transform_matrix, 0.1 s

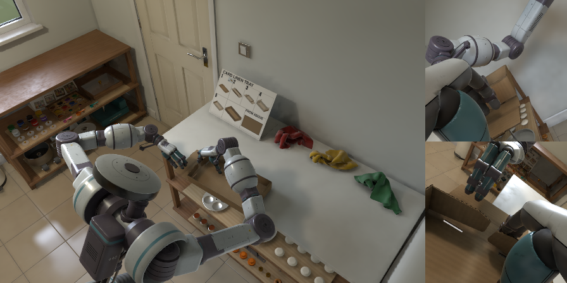R 688 177 820, 1 3 -100, -12 99 3, 119, tips 21 -14 152, 30 130 154, 6 130 154. L 572 308 818, 6 -58 -81, -9 81 -59, 56, tips 21 -20 153, 30 -96 155, 6 -96 154. Base. Camera -144 -809 2293, 47 53 -71, 71 -70 -6
right matrix: -0.993 -0.118 0.009 0.688 -0.118 0.993 0.028 0.177 -0.012 0.027 -1.000 0.820; gripper: 0.119; thumb: 0.021 -0.014 0.152; index: 0.030 0.130 0.154; middle: 0.006 0.130 0.154
left matrix: -0.993 -0.094 0.064 0.572 -0.114 0.805 -0.582 0.308 0.003 -0.585 -0.811 0.818; gripper: 0.056; thumb: 0.021 -0.020 0.153; index: 0.030 -0.096 0.155; middle: 0.006 -0.096 0.154
base: 0.000 0.000 0.000

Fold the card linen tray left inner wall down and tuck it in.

right matrix: -0.993 -0.118 0.001 0.687 -0.118 0.993 -0.023 0.177 0.001 -0.023 -1.000 0.806; thumb: 0.022 -0.013 0.152; index: 0.030 0.129 0.154; middle: 0.006 0.130 0.156
left matrix: -0.993 -0.095 0.063 0.573 -0.114 0.805 -0.582 0.308 0.005 -0.586 -0.810 0.816; middle: 0.006 -0.097 0.154
